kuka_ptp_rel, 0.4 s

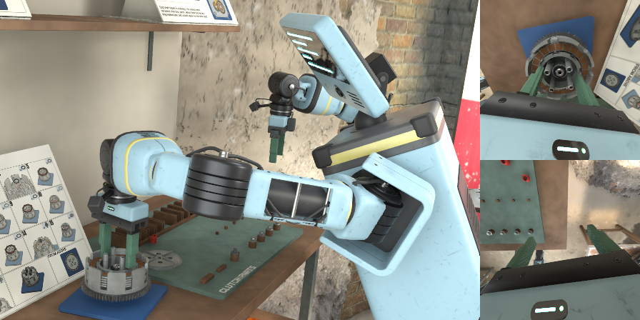R joints 136 70 -88 115 -75 106 -139, 417 -359 192, 0 0 -100, 11 -99 0, 100. L joints 138 54 -113 95 -78 84 113, 531 343 97, 0 0 -100, 97 -26 0, 61. Torso joints 410. Base. Camera -59 1377 602, 31 -92 -24, -94 -34 9

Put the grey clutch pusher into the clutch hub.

L: PTP_REL {A1 2.34, A2 -0.37, A3 1.68, A4 -0.06, A5 1.62, A6 3.38, A7 0.05}
L: GRIP(50.5)
